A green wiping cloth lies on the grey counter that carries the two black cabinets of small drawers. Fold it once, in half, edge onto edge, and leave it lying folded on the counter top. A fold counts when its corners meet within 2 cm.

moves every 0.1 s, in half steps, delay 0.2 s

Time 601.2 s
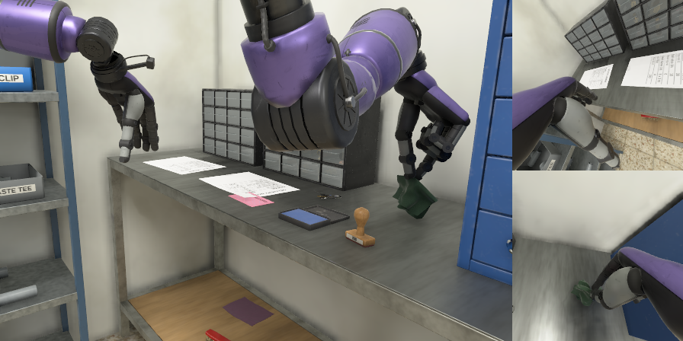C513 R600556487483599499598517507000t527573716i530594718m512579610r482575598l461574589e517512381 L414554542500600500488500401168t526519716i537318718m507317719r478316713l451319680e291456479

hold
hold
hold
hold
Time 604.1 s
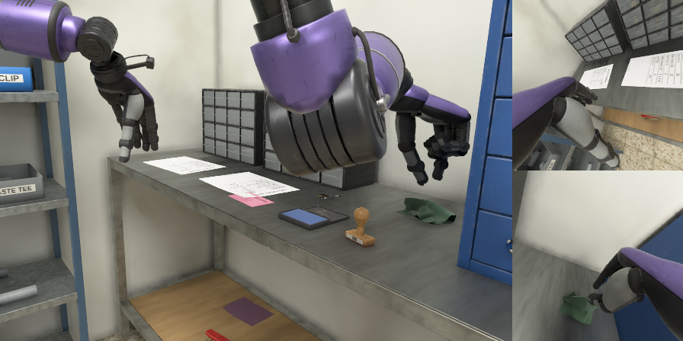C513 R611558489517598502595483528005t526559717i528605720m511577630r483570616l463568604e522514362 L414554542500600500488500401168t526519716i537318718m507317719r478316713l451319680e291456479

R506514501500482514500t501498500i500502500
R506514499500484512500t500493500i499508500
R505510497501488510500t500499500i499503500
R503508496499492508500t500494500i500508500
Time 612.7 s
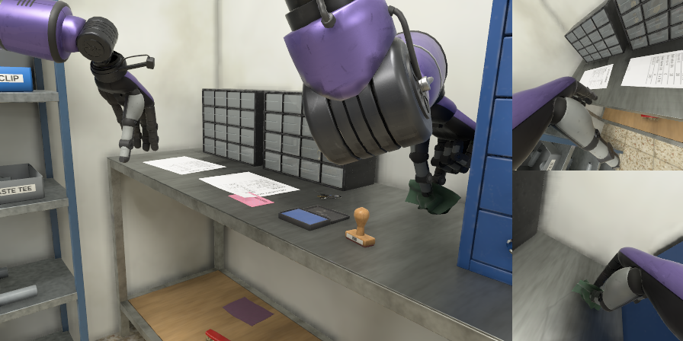C513 R612567490500600500590500545000t527568716i529595718m512580610r482575598l461574589e531510360 L414554542500600500488500401168t526519716i537318718m507317719r478316713l451319680e291456479

R497480495499516496500
R497480495499516496500
R497478495501516496500
R495478495501516496500
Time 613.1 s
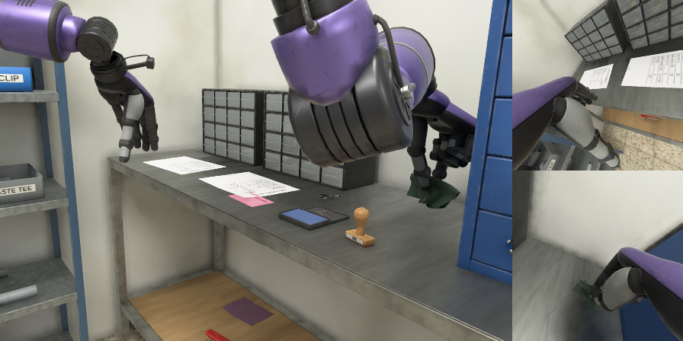C513 R612562489503600501594496533000t526568716i529595718m512580610r482575598l461574589e526512363 L414554542500600500488500401168t526519716i537318718m507317719r478316713l451319680e291456479

R495478495499518496500
R497480494499518496500
R497480494499516496500
R497484494499514496500
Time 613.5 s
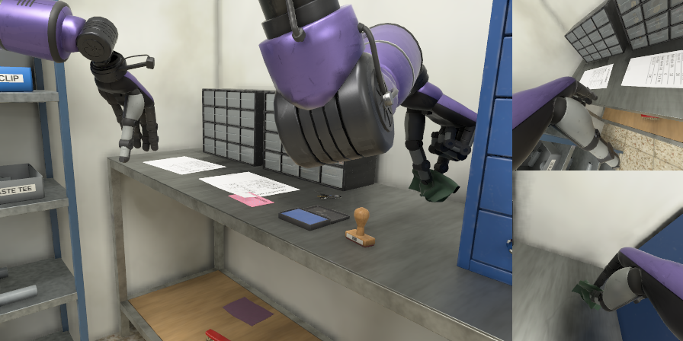C513 R611558489506600502597493522000t526568716i529595718m512580610r482575598l461574589e524513366 L414554542500600500488500401168t526519716i537318718m507317719r478316713l451319680e291456479

R497486495499512496500
R499488496498508498500
R500492498498506500500
R501496496
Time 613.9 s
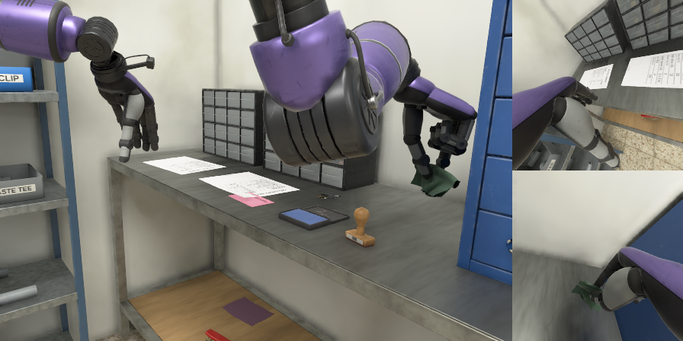C513 R611555488510599502599490511000t526568716i529595718m512580610r482575598l461574589e521513369 L414554542500600500488500401168t526519716i537318718m507317719r478316713l451319680e291456479

R498498498500500500500
hold
hold
hold
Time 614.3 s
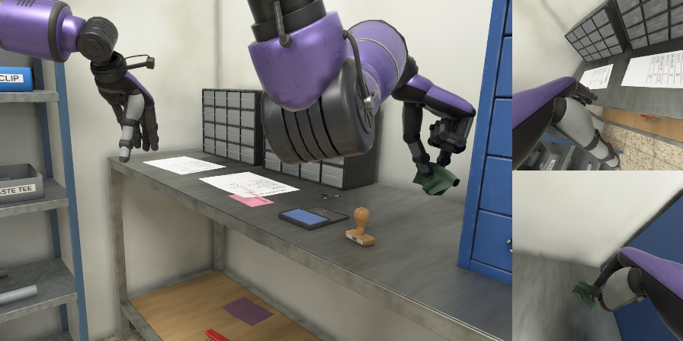C513 R611554488511599501599489509000t526568716i529595718m512580610r482575598l461574589e520513371 L414554542500600500488500401168t526519716i537318718m507317719r478316713l451319680e291456479

hold
hold
R492498497500492498500e511494510
R484496500501484496500
R476496501503474492500
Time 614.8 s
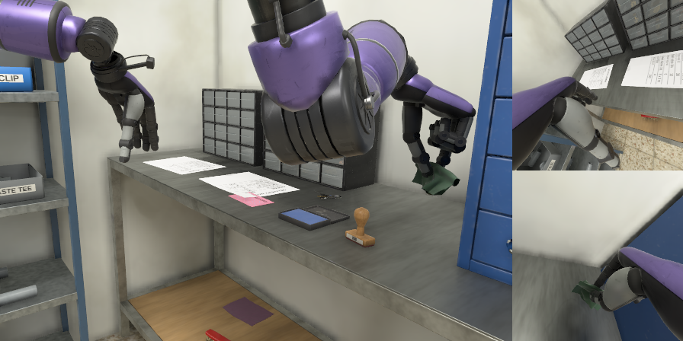C513 R611554488511599501599489509000t526568716i529595718m512580610r482575598l461574589e520513371 L414554542500600500488500401168t526519716i537318718m507317719r478316713l451319680e291456479

R471496504503468490500
R467498501504464488500
R467496503506464489500
R467496501505464491500
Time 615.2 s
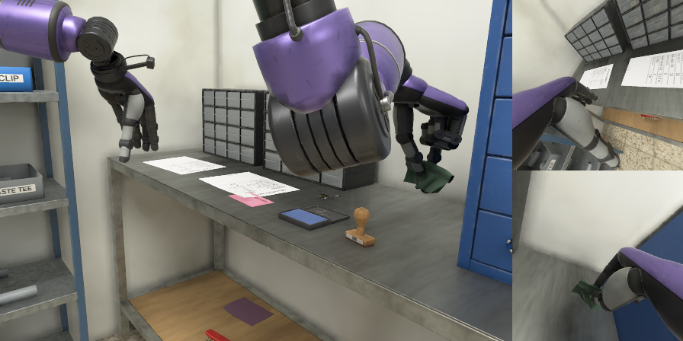C513 R606553489517598504594483529000t526568716i529595718m512580610r482575598l461574589e522514361 L414554542500600500488500401168t526519716i537318718m507317719r478316713l451319680e291456479

R469496502505464493500e529488450
R469496502507462493500e535484450
R469496502507462491500e535482452
R469496502505464491500e538478457
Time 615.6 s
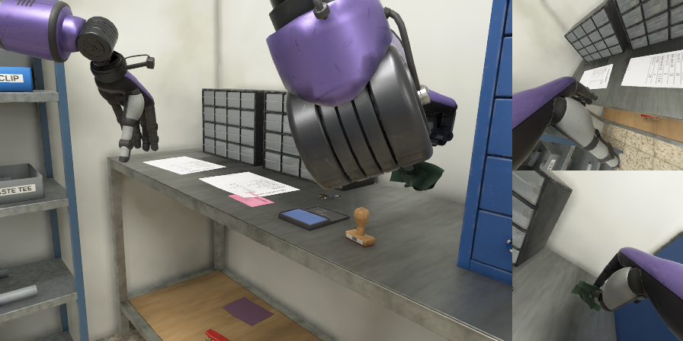C513 R599552491523596512579474556000t527568716i529595718m512580610r482575598l461574589e528512341 L414554542500600500488500401168t526519716i537318718m507317719r478316713l451319680e291456479

R469496502505464491500
R471496502507464493500
R472496500507464493500
R478496499505470495500
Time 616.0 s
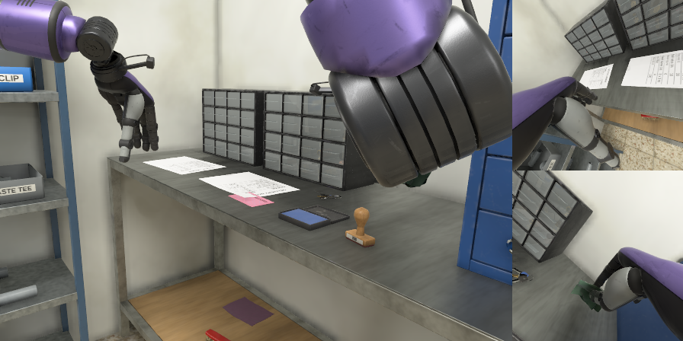C513 R593551493527594521559466574000t527568716i529595718m512580610r482575598l461574589e536506328 L414554542500600500488500401168t526519716i537318718m507317719r478316713l451319680e291456479

R484498498505478497500
R490498499504488501500
hold
hold
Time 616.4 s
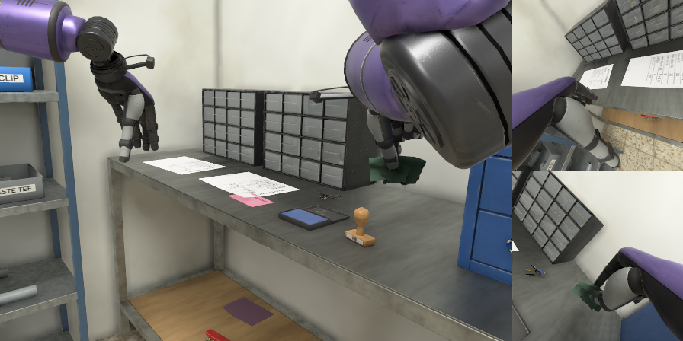C513 R589551494527592527544463582000t527568716i529595718m512580610r482575598l461574589e543501321 L414554542500600500488500401168t526519716i537318718m507317719r478316713l451319680e291457479

hold
hold
hold
hold
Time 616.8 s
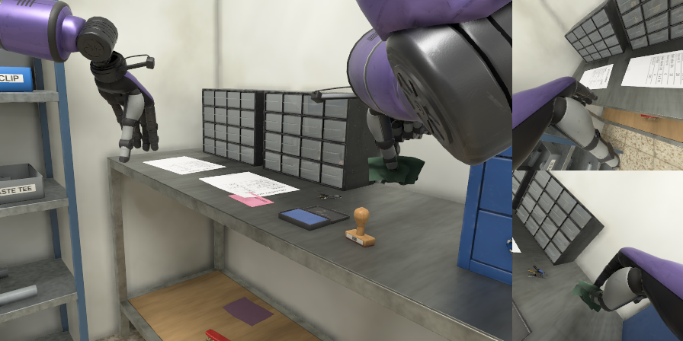C513 R589551494526592528544463581000t527568716i529595718m512580610r482575598l461574589e543500320 L414554542500600500488500401168t526519716i537318718m507317719r478316713l451319680e291457479

hold
R503502496499506504500
R503504496497514508500
R503506496494522513500
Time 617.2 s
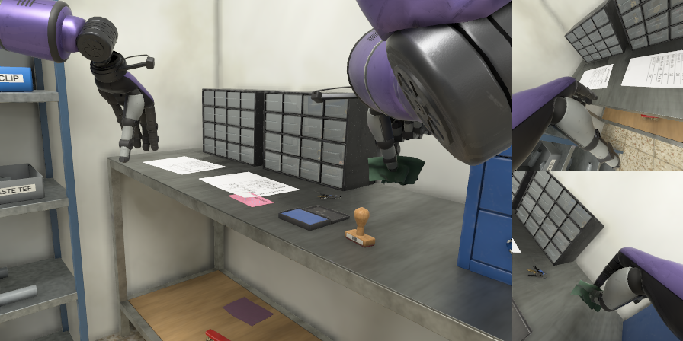C513 R589551494526592528545463581000t527568716i529595718m512580610r482575598l461574589e543500320 L414554542500600500488500401168t526519716i537318718m507317719r478316713l451319680e291457479

R505508497492528517500
R503512494489530519500
R503512494489530519500
R505510495490532517500
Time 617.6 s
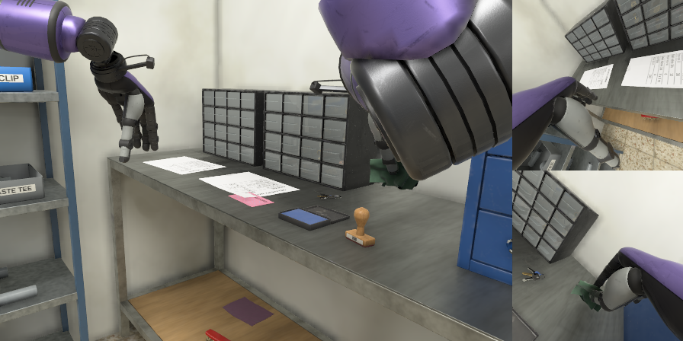C513 R590554493518597519565474572000t527568716i529595718m512580610r482575598l461574589e536507330 L414554542500600500488500401168t526519716i537318718m507317719r478316713l451319680e291457479

R505510495490532517500
R505510495490530517500e484512599
R507512495489530519500e488506597
R507512495489530519500e488504601
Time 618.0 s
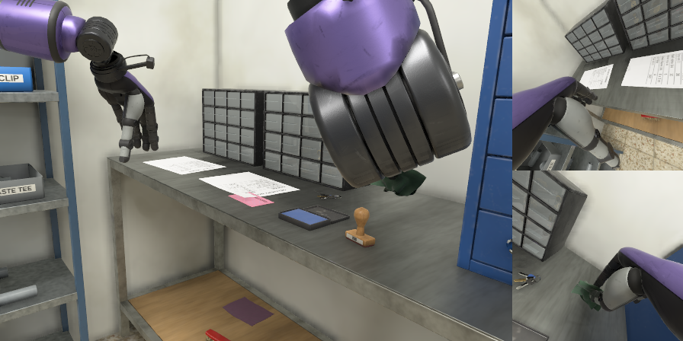C513 R590556491509599511580486558000t527568716i529595718m512580610r482575598l461574589e531511340 L414554542500600500488500401168t526519716i537318718m507317719r478316713l451319680e291457479

R507514495489530519500
R506512497490530517500
R507512495490530517500
R507512495488530516500
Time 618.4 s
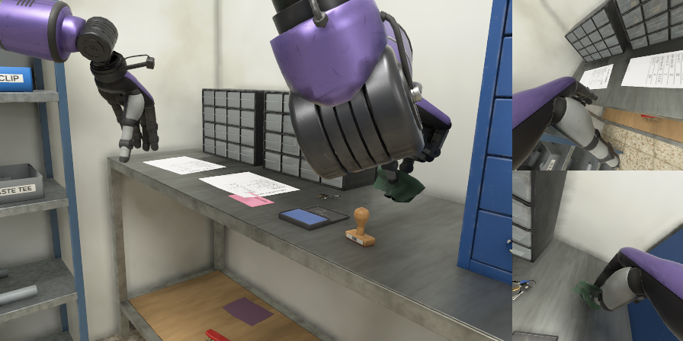C513 R591560490494600504593504536000t526568716i529595718m512580610r482575598l461574589e526513357 L414554542500600500488500401168t526519716i537318718m507317719r478316713l451319680e291457479

R507514495487530518500
R509514495489530519500
R509514495490528517500
R510514497493518509500i503484494
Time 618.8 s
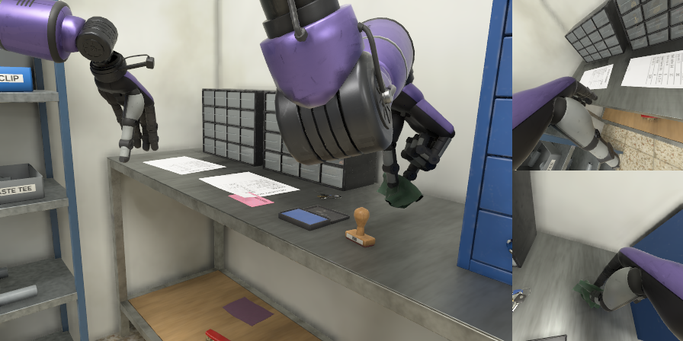C513 R592563489482598501597518516000t526568716i529595718m512579610r482575598l461574589e524512367 L414554542500600500488500401168t526519716i537318718m507317719r478316713l451319680e291457479

R514516498
R516518498
R518518499
R520518499
